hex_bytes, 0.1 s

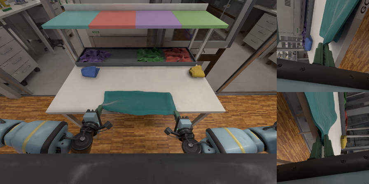R 216 524 257, 1 34 94, 0 -94 34, 7. L -206 476 267, 0 34 94, 1 94 -34, 3. Base. Head 0 52. Camera 1336, 0 78 62, 100 0 0

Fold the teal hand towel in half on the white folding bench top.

8017F2802800800800DF9800800800800800800FF3800800800800800
